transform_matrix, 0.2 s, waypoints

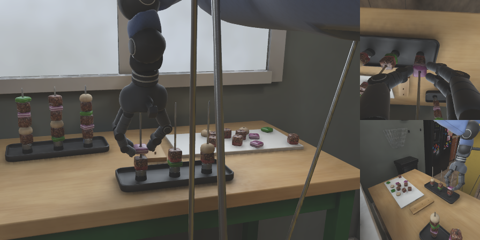R 632 74 102, 31 -3 -95, 10 99 0, 30, tips 0 -27 176, 15 25 178, -15 25 178. Camera -246 346 414, 89 -38 -26, -39 -92 2
matrix: -0.945 0.105 0.310 0.632 0.099 0.995 -0.034 0.074 -0.312 -0.001 -0.950 0.102; gripper: 0.030; thumb: 0.000 -0.027 0.176; index: 0.015 0.025 0.178; middle: -0.015 0.025 0.178

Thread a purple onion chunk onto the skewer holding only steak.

matrix: -0.941 0.104 0.321 0.633 0.100 0.995 -0.030 0.074 -0.322 0.004 -0.947 0.090; gripper: 0.031; thumb: 0.000 -0.029 0.176; index: 0.015 0.026 0.178; middle: -0.015 0.027 0.178
